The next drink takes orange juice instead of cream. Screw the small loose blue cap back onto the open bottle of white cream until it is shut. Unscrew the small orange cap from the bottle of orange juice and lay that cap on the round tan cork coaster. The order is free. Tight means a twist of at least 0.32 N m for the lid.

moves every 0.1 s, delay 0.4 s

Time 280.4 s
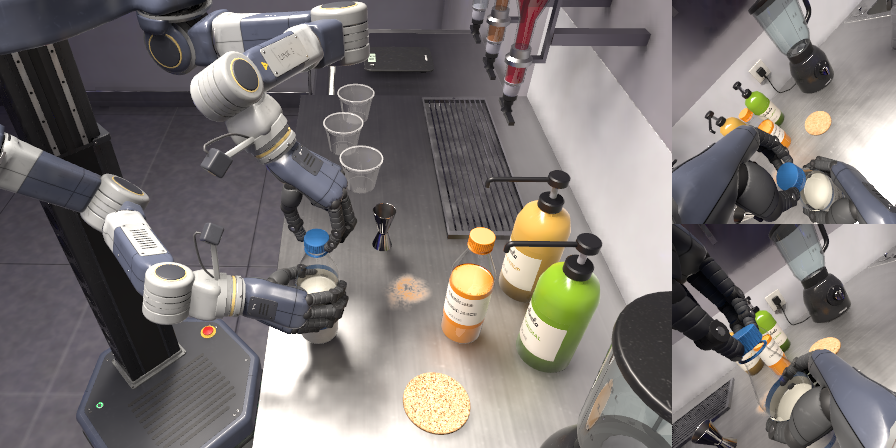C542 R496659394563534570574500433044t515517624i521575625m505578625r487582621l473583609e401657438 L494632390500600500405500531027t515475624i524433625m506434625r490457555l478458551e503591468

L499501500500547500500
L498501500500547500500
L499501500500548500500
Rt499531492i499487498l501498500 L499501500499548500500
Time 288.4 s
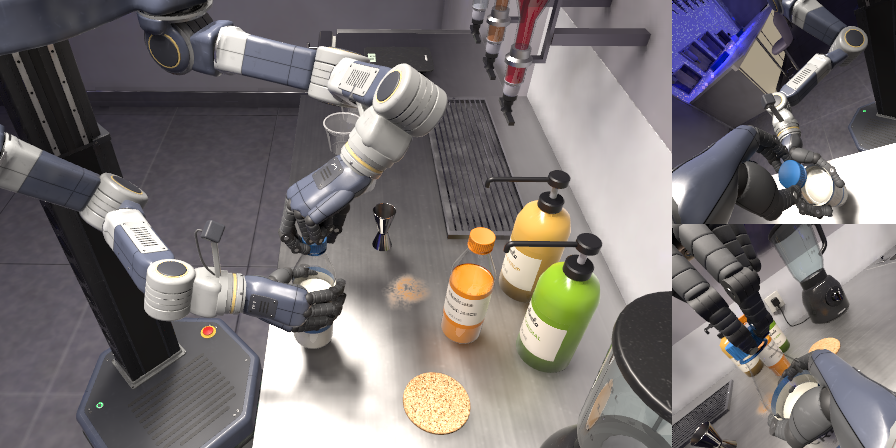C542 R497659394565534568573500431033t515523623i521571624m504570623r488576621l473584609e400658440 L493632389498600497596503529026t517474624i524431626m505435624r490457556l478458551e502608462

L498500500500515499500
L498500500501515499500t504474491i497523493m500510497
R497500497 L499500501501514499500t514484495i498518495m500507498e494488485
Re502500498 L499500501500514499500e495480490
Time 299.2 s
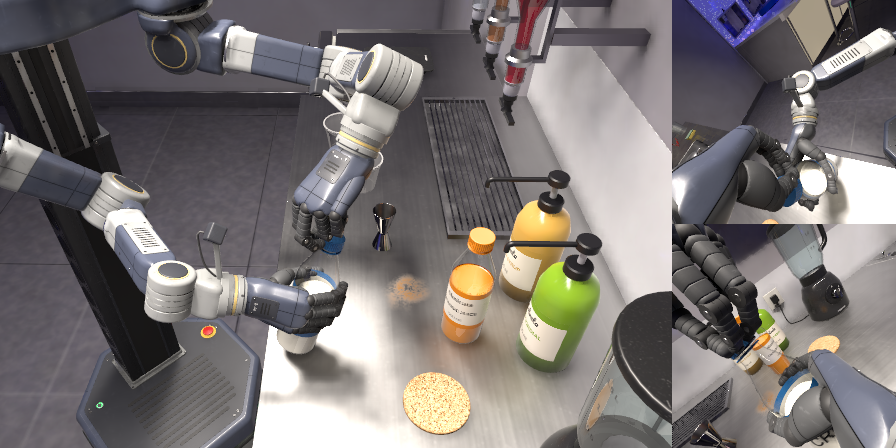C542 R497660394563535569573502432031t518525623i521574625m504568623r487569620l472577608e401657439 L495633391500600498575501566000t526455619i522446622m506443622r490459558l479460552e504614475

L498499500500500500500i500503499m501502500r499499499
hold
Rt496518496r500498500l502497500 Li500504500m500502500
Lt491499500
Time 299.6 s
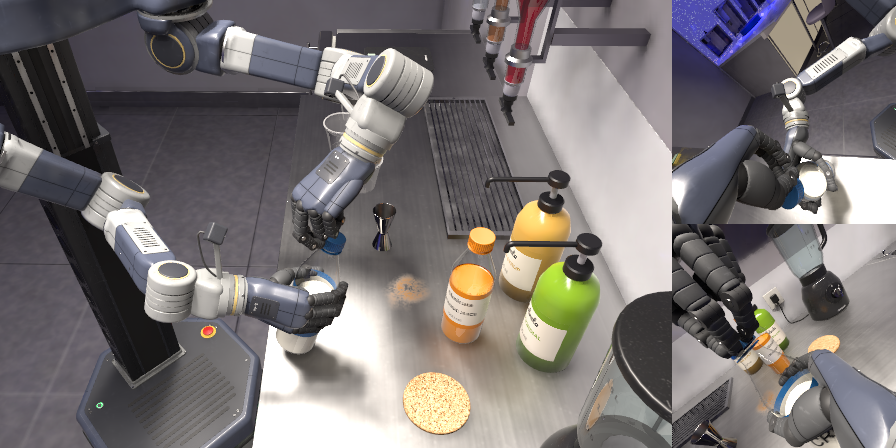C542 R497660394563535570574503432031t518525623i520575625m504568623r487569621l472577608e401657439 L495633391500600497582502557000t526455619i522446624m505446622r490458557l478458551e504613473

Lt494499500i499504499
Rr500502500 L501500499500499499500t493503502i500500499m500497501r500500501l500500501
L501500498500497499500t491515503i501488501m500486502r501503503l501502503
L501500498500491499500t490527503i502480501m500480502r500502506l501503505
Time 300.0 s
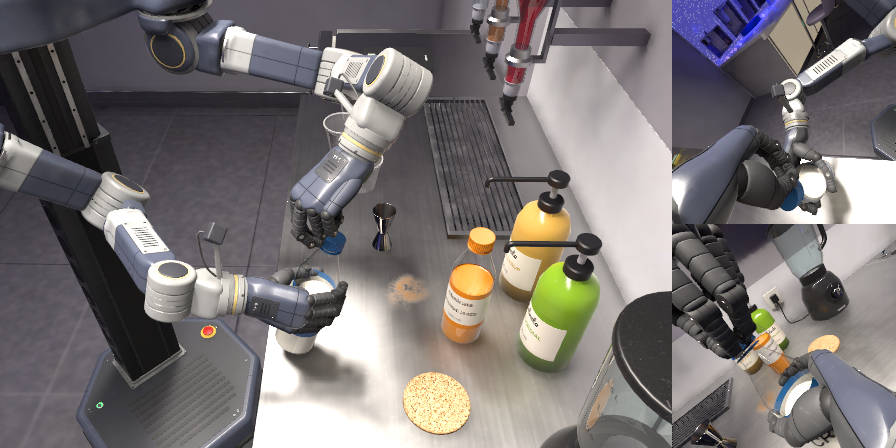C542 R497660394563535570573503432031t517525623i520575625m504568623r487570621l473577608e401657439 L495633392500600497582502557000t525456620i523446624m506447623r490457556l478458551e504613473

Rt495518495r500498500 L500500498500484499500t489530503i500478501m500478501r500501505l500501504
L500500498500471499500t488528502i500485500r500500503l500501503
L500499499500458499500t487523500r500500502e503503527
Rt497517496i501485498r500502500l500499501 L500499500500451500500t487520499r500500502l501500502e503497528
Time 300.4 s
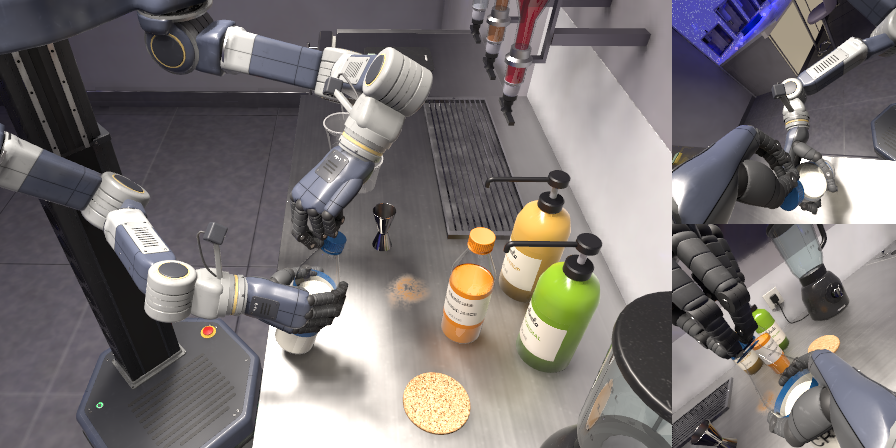C542 R497660394563535570573503432031t517525623i520575625m504568623r487569621l473577608e401657439 L495633391500600497581502558000t526456621i523445624m506445623r490458557l478458552e504613473

L499499499500450500500t488515498r500500502l501500502e502492520
Rt501519496i501486498l499498500 L497499498500451500500t496504500r500500502e502487509
Rr500498500l499498500 L496499497500451499500t503493501r500500502l500500502e503483499
L497499497499455499500t506489501e502482489
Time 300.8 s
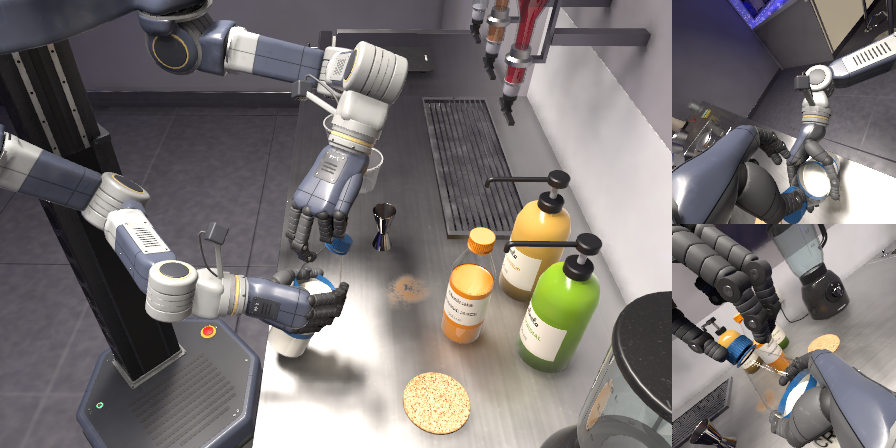C542 R497660394563535570574503432031t514526622i520575625m504568623r487568621l474576608e401657439 L495633391502600498550501587048t519484624i524421625m506421625r490460562l478461557e505615481

Rt502520496i500488498l499497501 L497498498499463500500t505491501e500484482
Rr500502500 L497499499499475500500e500489486
Re501499499 L498500500500488500500e500495492
hold
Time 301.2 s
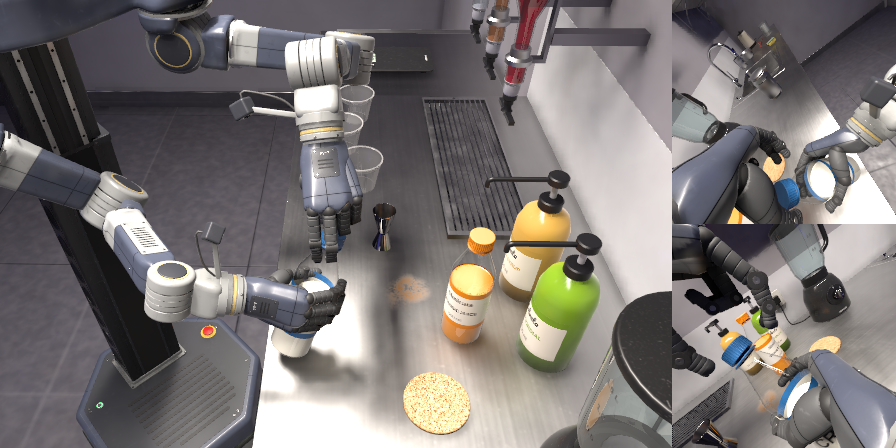C542 R497660394563534569574501432031t513524622i522573624m504568623r487570621l473578608e401657439 L495633390503600500477500597060t510496623i524420625m506421625r490460565l479461559e506610486

Rt503520496r500498500l500497500
hold
hold
Rr500502500 Lt500496500i500504500m500504500
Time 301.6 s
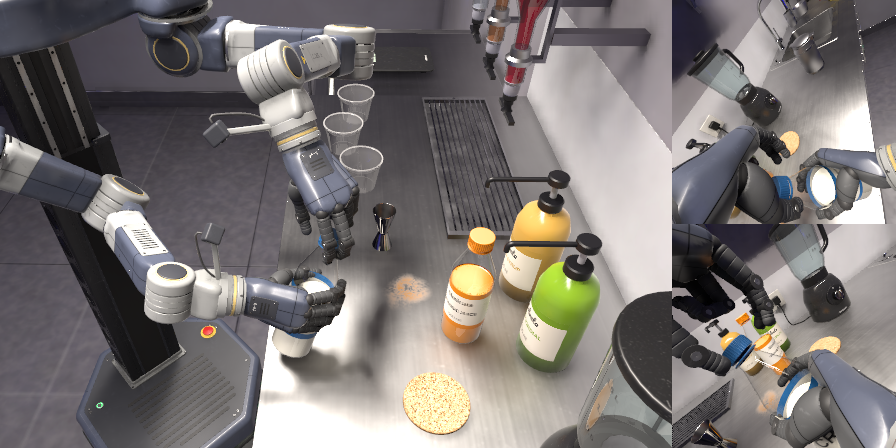C542 R497660394563534569574500432031t513524623i522572624m504568623r487570621l473578609e401658439 L495633390503600500442501581051t515487624i524420625m506421625r490459566l479461560e506605481

Lt500489500i500512500m500511500
Lt500489500i500512500m500511500
Rt503520496r500498500l499497500 Lt500489500i500512500m500512500
Lt500490500i500505500m500510500
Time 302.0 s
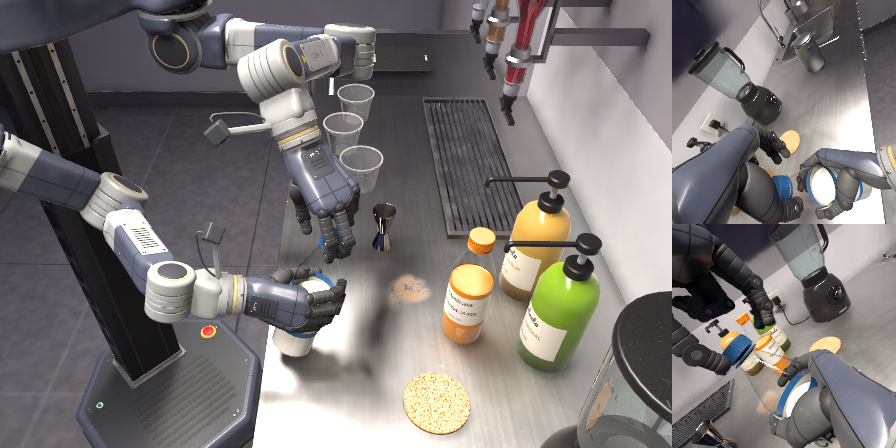C542 R497660394564534569574500432031t514524623i522572624m504568623r487569621l473578608e401657439 L495633390502600500442501581051t515487624i524420625m506421625r490459566l479461560e506605481

Lt500491500i500505500m500505500
Rr500502500l499497500 L498499500t500496500i500504500m500503500
Lt500500499i499501500
Lt501495498i499504499m500505499r500500499l500500499
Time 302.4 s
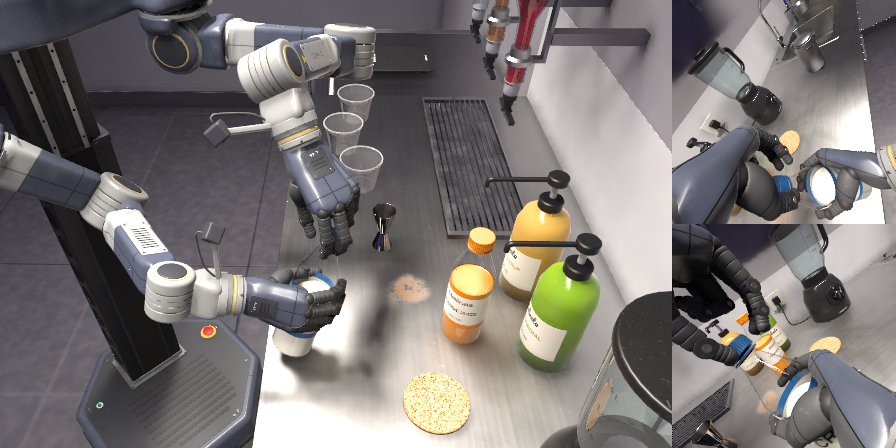C542 R497659394564534569574500432031t514524623i522572624m504568623r487570621l473577608e401657439 L495633390502600501442501581028t515475624i524433625m506433625r490459566l479461560e506605481

Rr500498500l500497501 Lt500501500i500501500m500499500r500500501l500500499
Lt501494499i500503499m500502499r500500499
Lt501489497i499505498m500505498r500500497l500500498
Ri499488499r500502500l500497500 L498499500500502500500t502484495i499508498m500508497r500500497l501500497
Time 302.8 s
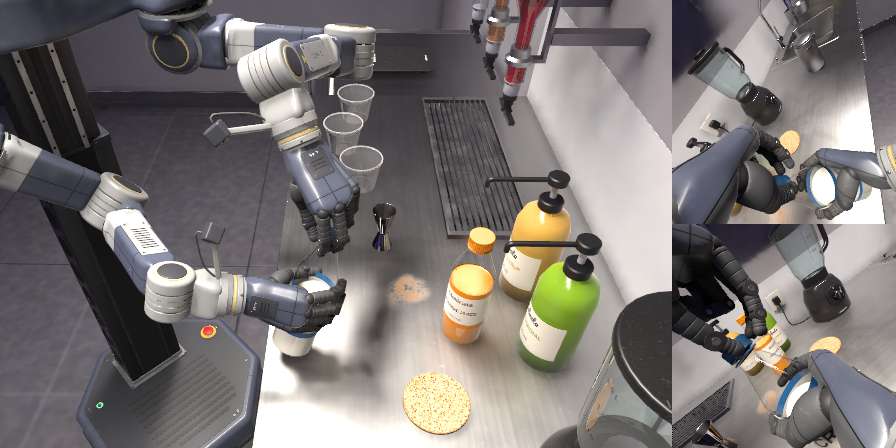C542 R497659394564534569574500432031t515524623i522572624m504568623r487570621l473576608e401657439 L495633390502600501442501581015t515468624i524438625m506439625r490459566l479461560e506605481

L498499500500510500500t501490497i499505499m500506498r500500497
L498499501500520500500t499510503i501495502m500497501r500500502l500500502
Ri499486498r500498500 L498500501500532500500m500494502r500500502l500500502
L499500501500541500500
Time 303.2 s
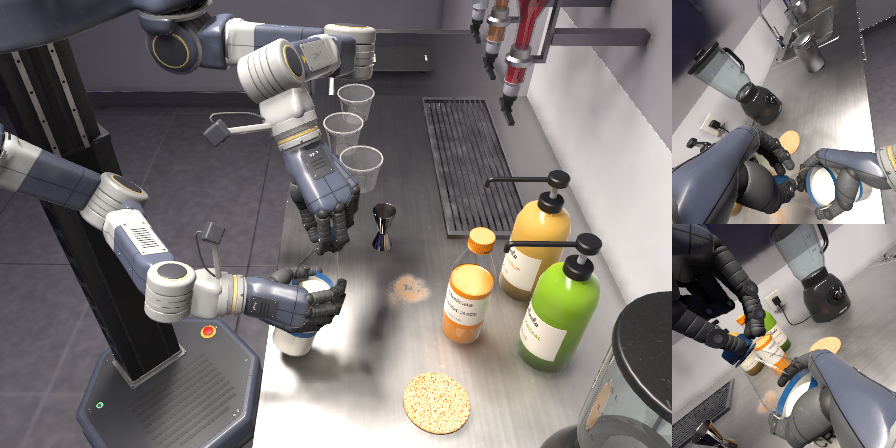C542 R497659394564534569574500432031t515524623i522572624m504568623r487568621l473577609e401657439 L495633390502600501442501581006t516462623i523442624m506441624r490459565l479461559e506605481

L499499501500545500500m500498501r500500502l500500501
Rt503520496i500487498r500502500 L499499500500546500500t498503501
L499500500499547499500t497503501m500501500l500500501
L499500500499547499500t496503501
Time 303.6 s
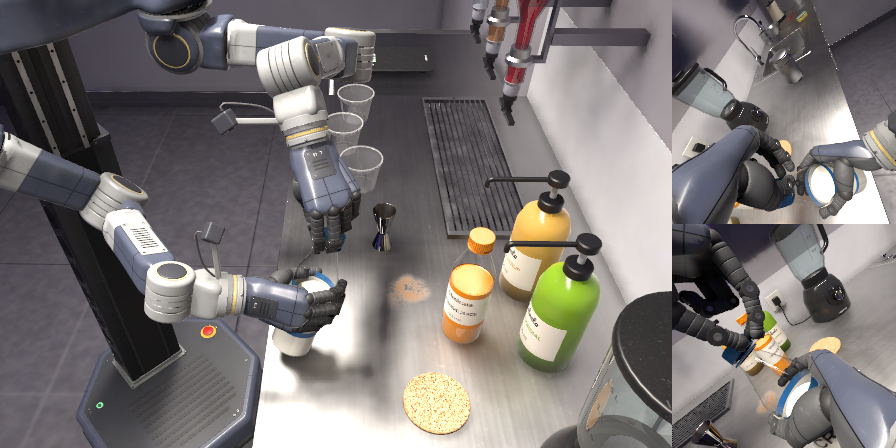C542 R497660394564534569574500432032t515524623i521573625m504568623r487571621l473576609e401657439 L495633390502600500461501592002t516460622i523442625m506443624r490460564l479461558e506609485

Rt501520496i500487498r500498500 L499500500500544500500t494503501
L499500500500538500500
L499500500500527500500t492504501
Rt499519495r500502500l501498500 L499499500500513499500t492506501
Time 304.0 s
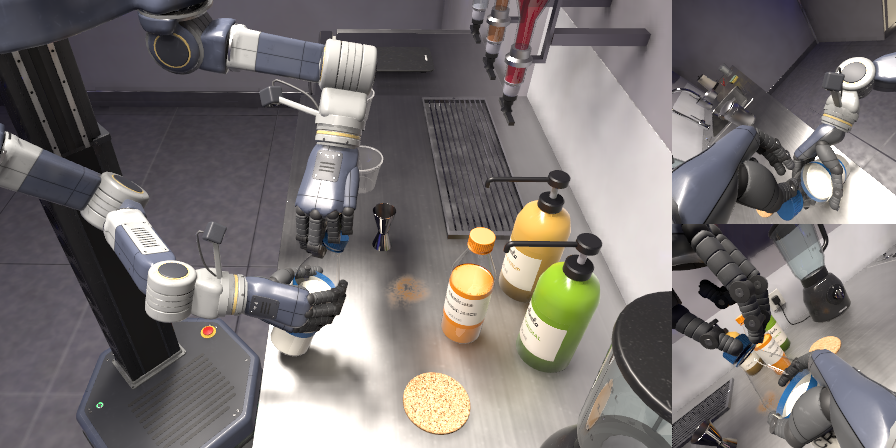C542 R497660394563534569574501432032t516524623i521574625m504568623r487570621l472576609e401657439 L494633390502600498536501593011t519465624i524440625m507439626r490460566l479461559e505615483

hold
Lt495507501
Rt499518496r500498500 L500500501501500500500t496508501
hold
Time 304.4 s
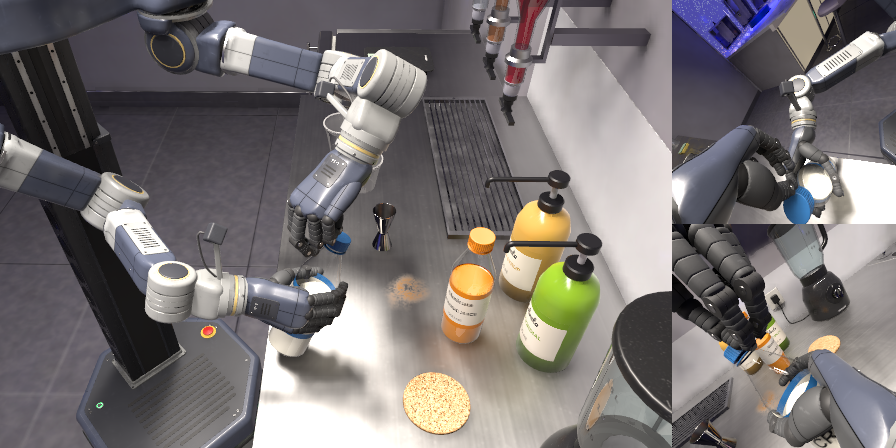C542 R497660394563535569574502432031t517525623i520575624m504568623r487569621l472575609e401657439 L494633389500600497577502563009t517464624i524440625m507439625r490460566l479461560e504614472

Lt496509501
Rr500502500 L498499500500500500500
Lt497509501
hold
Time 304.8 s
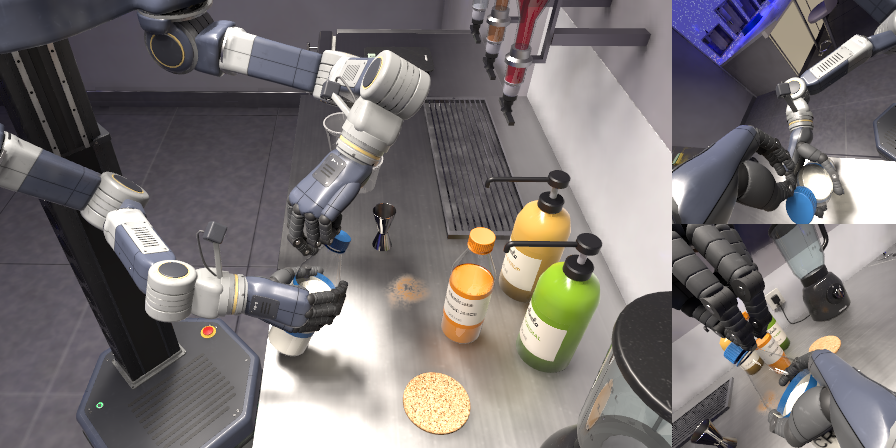C542 R497660395563535569574501432031t517525623i520575624m504568623r487570621l473575609e401657439 L494633389500600496582502558009t514464624i524440625m507439625r490460566l479461560e503614471

Rt499518496r500498500 Lt498508501
Lt499509501i500499500m500499500
L500501501501498499500t499519501i500490500m500490500
Rr500502500 L500501501501497499500t500529500i500483500m500482500
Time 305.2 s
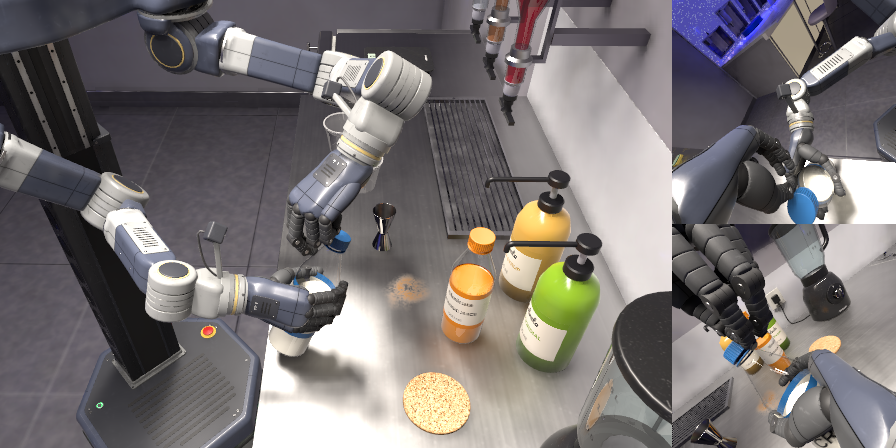C542 R497660394563535569574501433031t516525623i520575624m504568623r487570621l473575608e401657439 L494633389499600496582503557012t513466624i524440625m507439625r490460566l479461560e503614471

L500501502501492499500t500533499i500483500m500483500
L500501502502485499500t500531498
Rt499519496i501484498r500498500l500498500 L501501503502472499500t500527498
L501501503501458499500t502524498e504505529
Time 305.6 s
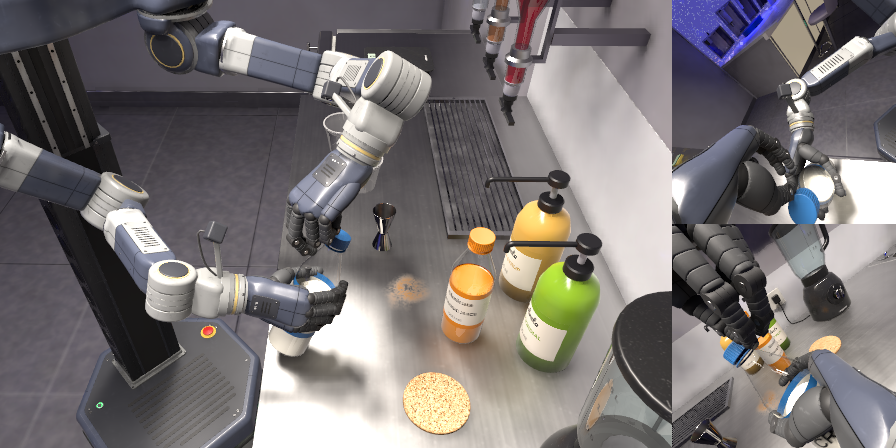C542 R497660395563535569574501433031t516525623i520575624m504568623r487569621l473575608e401657439 L494633389499600496581503558017t514469624i524437625m507437625r490460566l479461560e503614471

L501500504501450499500t503521498e504500531
Rt502522495i501486497r500502500 L500501503501448500500t502517498e503495523
L498501501500448500500t499507499e502490512
L497500499500449499500t499487502e502484499
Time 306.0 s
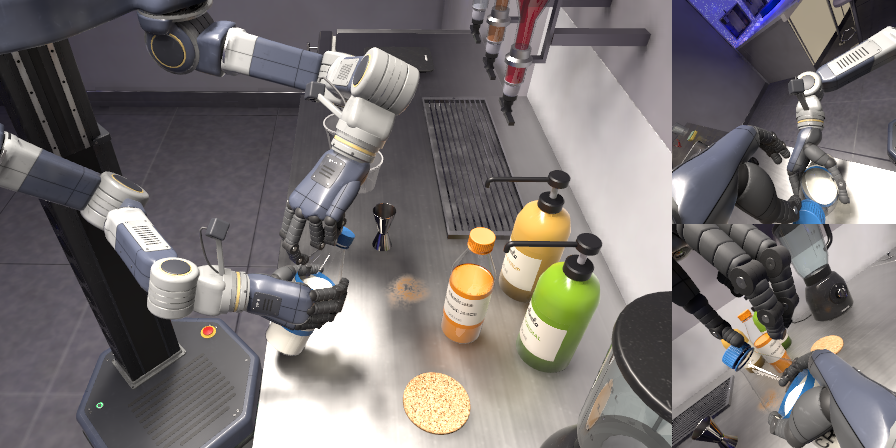C542 R497660396562536570575500433033t515523623i520574625m504568623r487570621l474576608e401657440 L494633389501600497566502575050t513486623i524420625m507420625r490460566l479461560e504616476

Ri499488498r500499500 L498499499499454499500t500482502e502483490
Ri499488499r500497500 L497499499499463500500t500485502e501486484
L498498500500476500500
Rt502520496i500487498r500501500 L498498500500489499500
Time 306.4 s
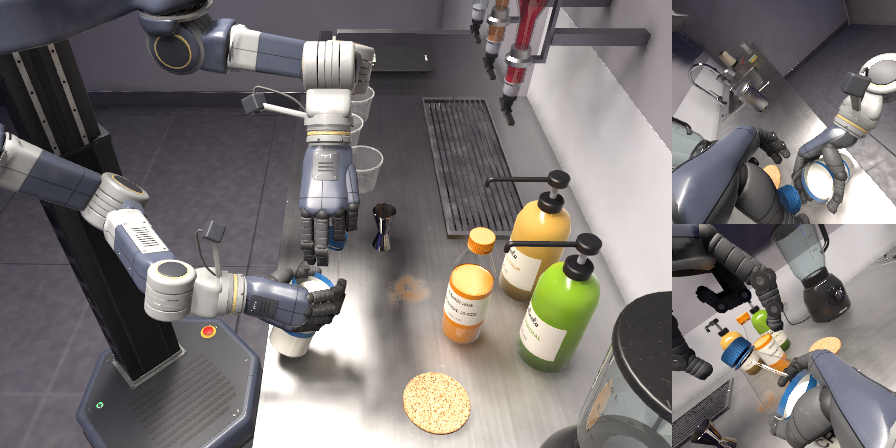C542 R497659394563535569574500432032t514524623i522572624m504568623r487570621l473576608e401657439 L494634390502600500496500600070t515505622i524420625m507420625r490460566l479461560e506614485

hold
hold
hold
Rr500499500
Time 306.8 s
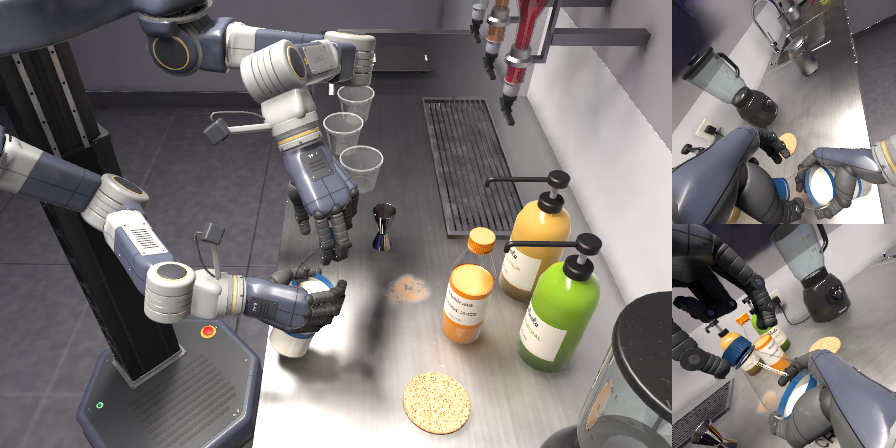C542 R497660394564534569574500432032t514524623i521574625m504568623r487568621l473576608e401658439 L494634390502600500444501583052t515487624i524420625m507420625r490460566l479461560e506608480

Lt500496500i500505500m500505500
L494499501t500489500i500512500m500512500
L490499502i500512500m500512500
Lt500489500i500513500m500513500
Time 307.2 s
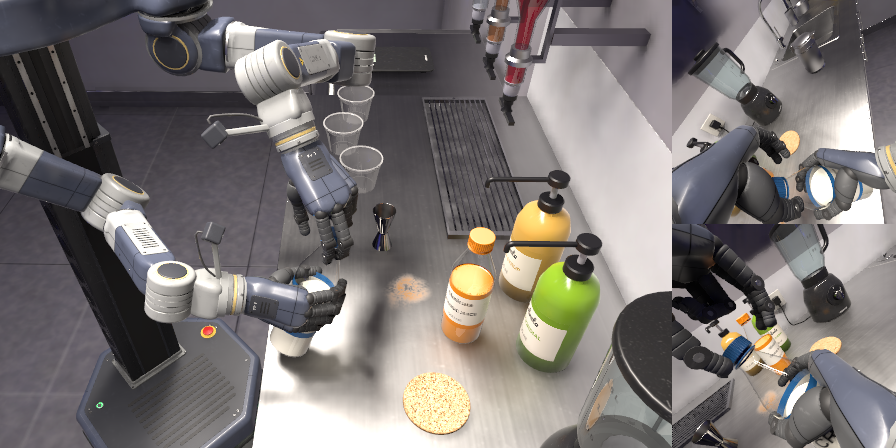C542 R497659394564534569574500432032t515524623i521573624m504568623r487570621l473576608e401658439 L494633390503600500442502581051t515487625i524420625m507420625r490460566l479461560e506608480

Rr500501500l499498500 L496499500500503500500t500489500i500506500m500506500
L498499500500511501500i500506500m500506500
L499499500500521501500t500496500
L499499501500533500500t500498499i500503499m500503499
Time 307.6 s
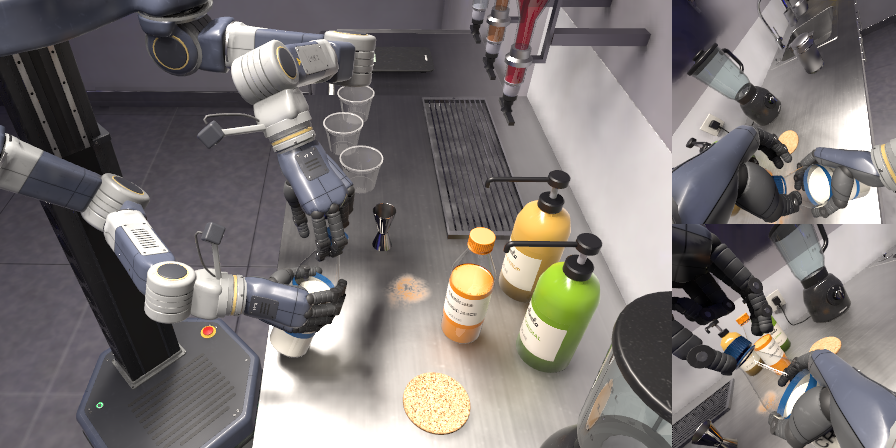C542 R497660394564534569574500432032t515524623i521573624m504568623r487569621l473576608e401658439 L492634390503600501442501581033t515478625i524430626m507430626r490460566l479461560e506608480

Rr500499500l500497501 L499500501500542500500t499499500i500501500m500501500
L499500501500546500500
L498499500500547499500
L498499499500546499500t500499500
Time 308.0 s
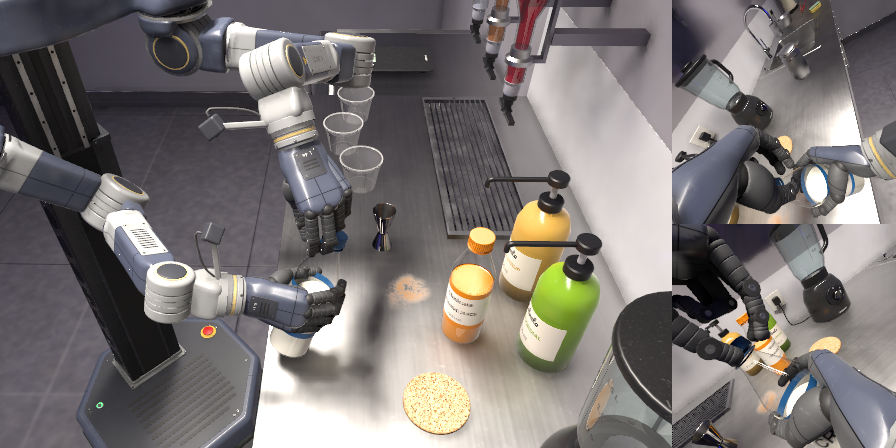C542 R497660394564534569574500432032t515524623i521573624m504568623r487570621l472576608e401658439 L492633390502600500456501590015t516468625i524438626m507438626r490460566l479461560e506610482

Rr500501500l500498500 L498500500500546500500
L498500500499543500500
L498499500499537500500
L499499501500526499500
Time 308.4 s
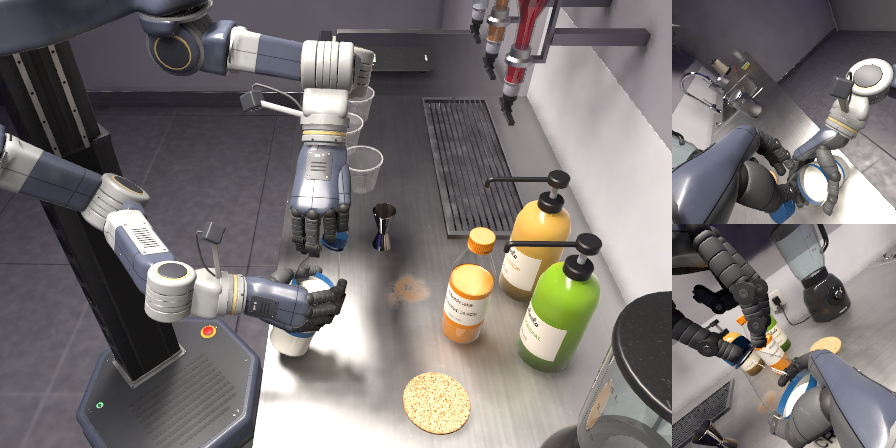C542 R497659394564534569574500432032t515524623i521573624m504568623r487569621l472576609e401658439 L492633390502600499521500598013t515467625i524439626m507439626r490460566l479461560e505616484

Rr500499500 L498499501500512499500
L498499501
hold
hold
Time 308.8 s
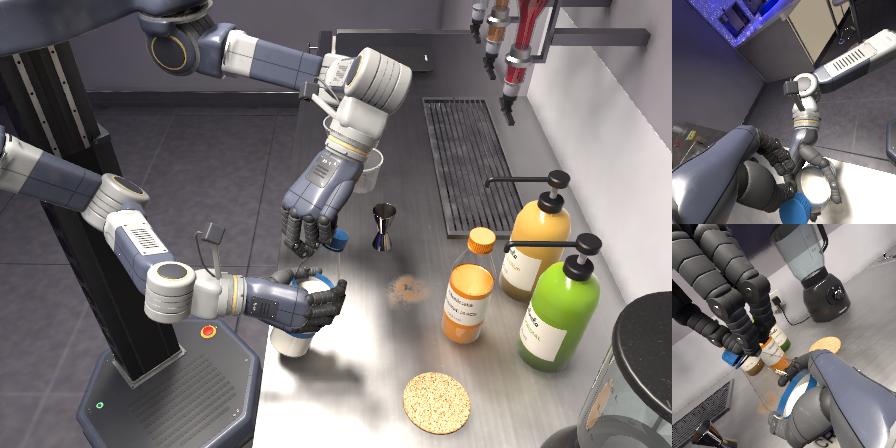C542 R497660394564534569574500432032t515524623i521573624m504568623r487570621l472576609e401658439 L492634390501600497575501566012t515467625i524439626m507439626r490460566l479461560e504617473

Rr500501500l501498500 L499499500500498500500t500508500i500493500m500493500
L498499499500496500500t500519500i500484500m500484500e500498503
L499499500500490500500t500524500i500482500m500482500e501499508
L500500501500481500500t500523499e502503514
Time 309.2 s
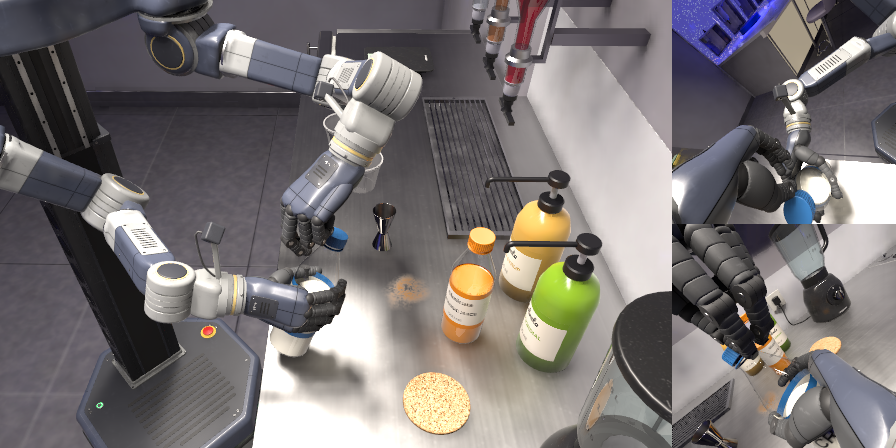C542 R497659394564534569574500432032t515524623i521573624m504568623r487569621l473576609e401658439 L492634390501600497582501558012t515466625i524439626m507439626r490460566l479461560e503616471

Rt502520495r500499500 L502501502501467499500t500521499e503507523
L502500502501455499500t500520499e503505528
L502500502500449500500t500518500e503500526
L501499500499448500500e503494518
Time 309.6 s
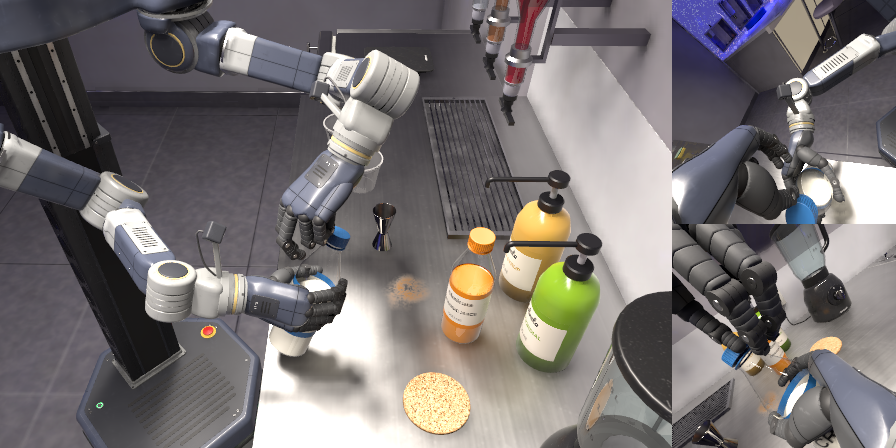C542 R497659395563534569574500433032t515524623i521573624m504568623r487570621l473576608e400657439 L492633389501600497577501564035t515475624i524425626m507425626r490460566l479461560e503615473

Rt501519496r500501500 L499499499500449500500t499494501e503488505
L499499499500450500500t500489502e502483493
L499499499499457500500t500489501e501484486
L499498499499467499500
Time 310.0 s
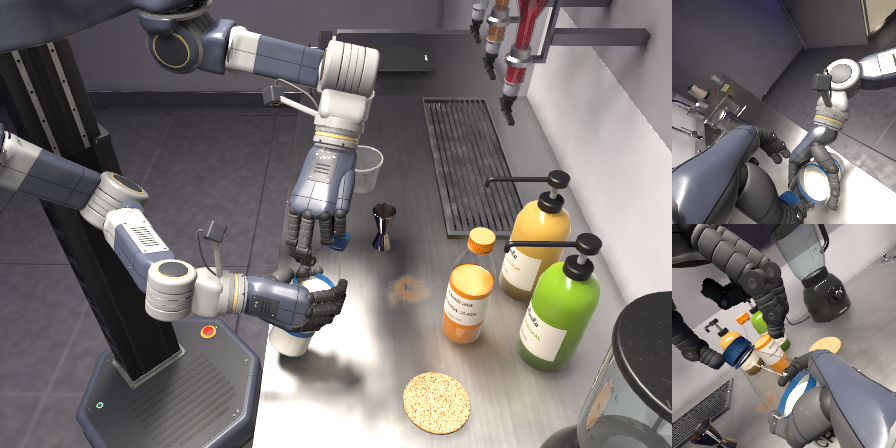C542 R497659394563535569574500432031t516525622i521573624m504568623r487569621l473576608e401657439 L493634390503600499526500596061t516496623i524420626m507420626r490460566l479461560e505617483

Rr500499500 L499498500500481500500
hold
hold
hold
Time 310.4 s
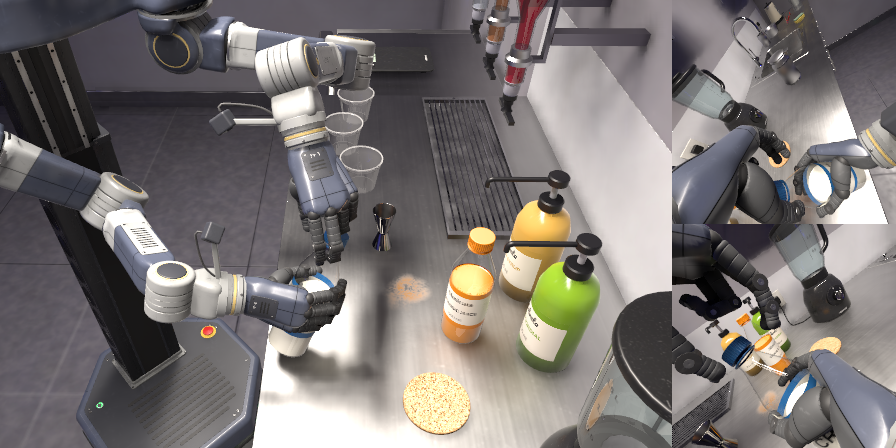C542 R497659394564534569574500432031t516525622i521573624m504568623r487570621l473576608e401657439 L494634390503600501456501590054t515489625i524420626m507420626r490460566l479461560e506611482

Rr500501500
hold
L498496500
L498491501
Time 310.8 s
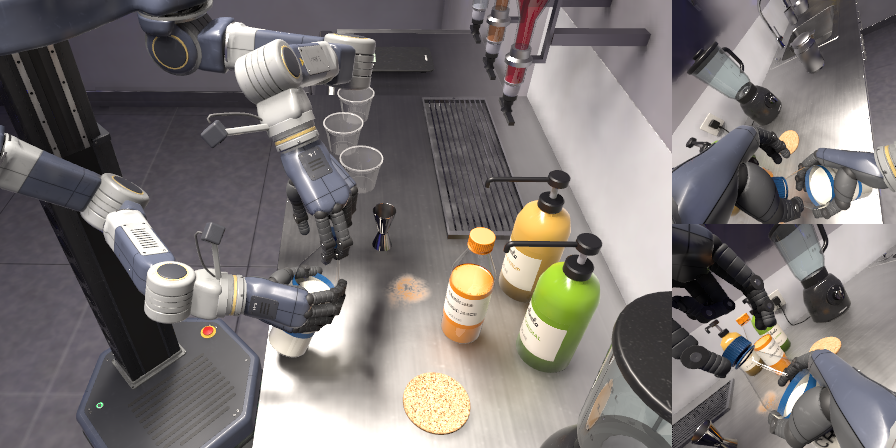C542 R497659394564534569574500432031t516525622i521573624m504568623r487569621l473576608e401658439 L494633390502600501442501581052t515487624i524420626m507420626r490460566l479461560e506609479

R498498500r500499500 L498485501
R498497500 L498479500
R498495500500499499500 L497478500
R499494500501499498500 L497481500
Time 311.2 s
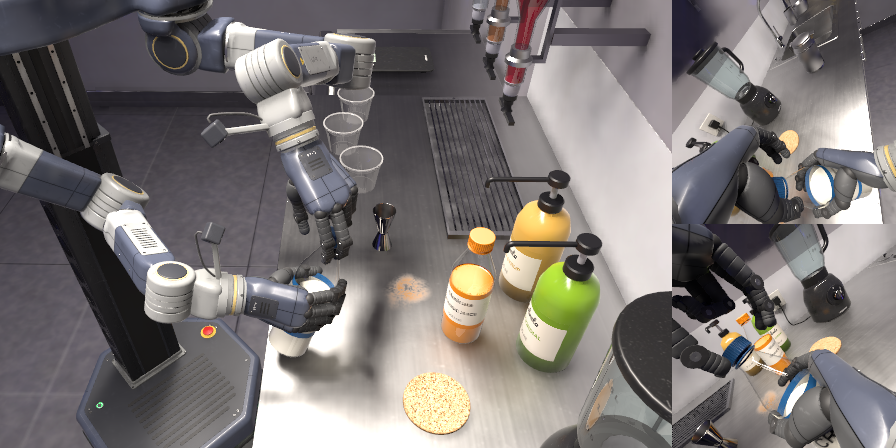C542 R497659394564534569574500432031t516525622i521573624m504568623r487570621l473576608e401658439 L494633390502600501442501581052t515487624i524420626m507420626r490460566l479461560e506609479

R499493501503497497500r500501500 L498485500e500489498
R499492502505494494500 L498491501
R499493502507492492500 L498495501
R499494502509492490500
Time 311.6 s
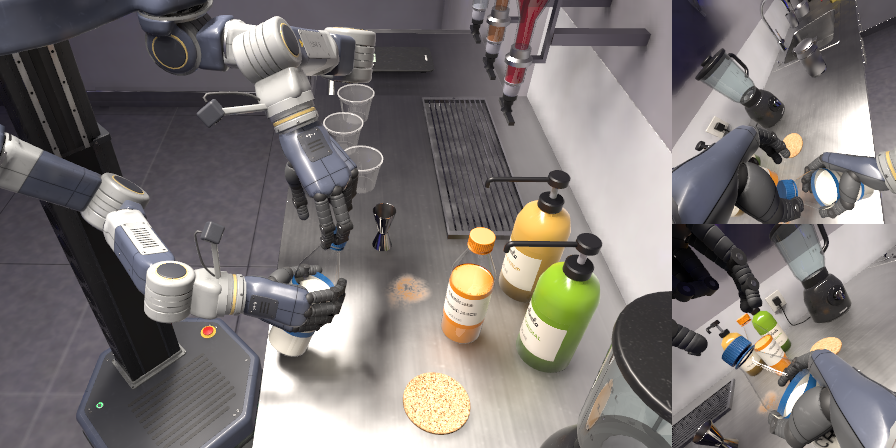C542 R497659394563533570574500433031t516525622i521573624m504568623r487569621l473576608e401657439 L494625390502600501442501581052t515487624i524420626m507420626r490460566l479461560e506605477

R499494502510491489500r500499500
R498496502510491489500
R498497502509491489500
R498498502509492490500
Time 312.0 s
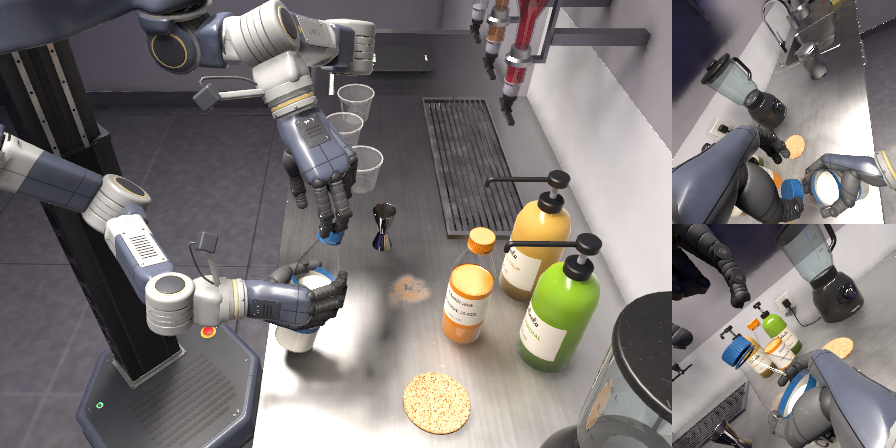C542 R497656395560522577579498439031t516525622i521573624m504568623r487570621l473576608e403656436 L494621390502600501442501581052t515487624i524420626m507420626r490460566l479461560e506601477

R498498501508493492500r500501500
R498498501505494494500
R498498501503497496500
R499499501501499498500
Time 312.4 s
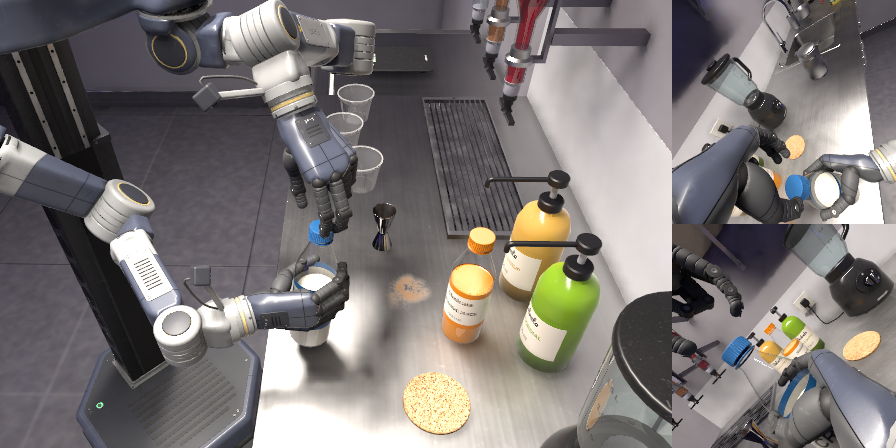C542 R497654397551500586586492449031t516525622i521573624m504568623r487569621l473576608e406655431 L494621390502600501442501581052t515487624i524420626m507420626r490460566l479461560e506601477

Rr500499500
hold
hold
hold
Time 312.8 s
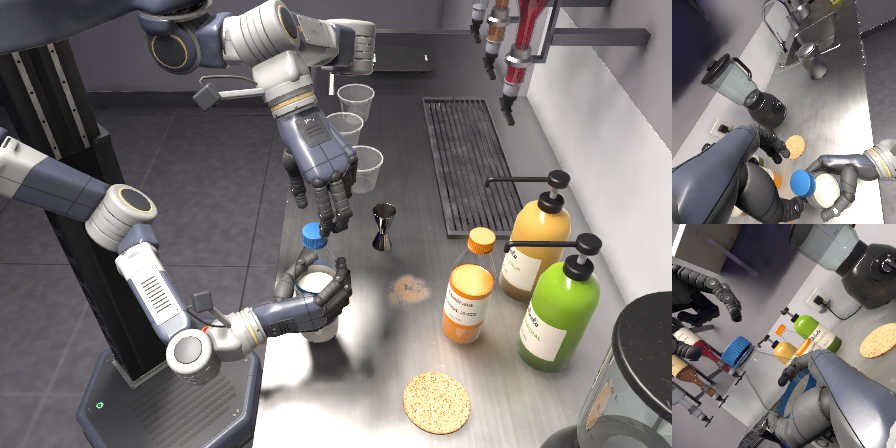C542 R496653397543487589589488456031t516525622i521573624m504568623r487570621l473576608e408654426 L494621390502600501442501581052t515487624i524420626m507420626r490460566l479461560e506601477

Rt500519496r500501500
hold
hold
R498500500 L499501501500500501500
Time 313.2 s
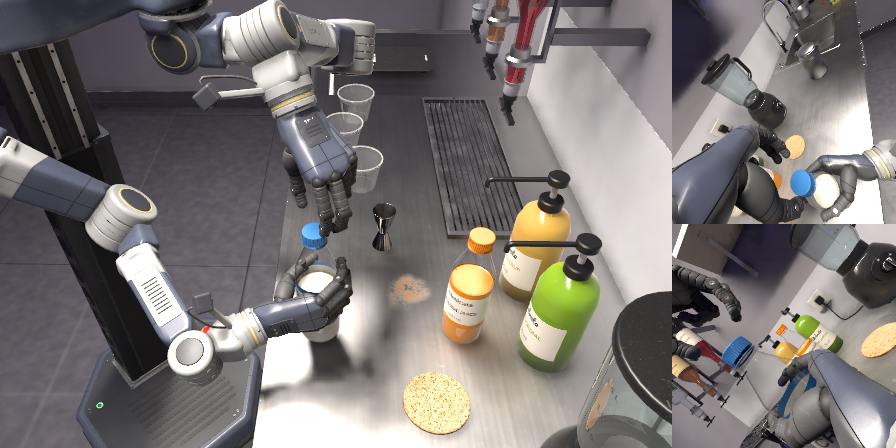C542 R496653397543487590589487456031t516525622i521573624m504568623r487569621l473576608e408654426 L494621390502600501442501581052t515487624i524420626m507420626r490460566l479461560e506601477

R498502500t501519496r500499500 L499505502499500502500
R498503500 L498509501499500502500
R498503501 L498512501
R498502500 L498514501
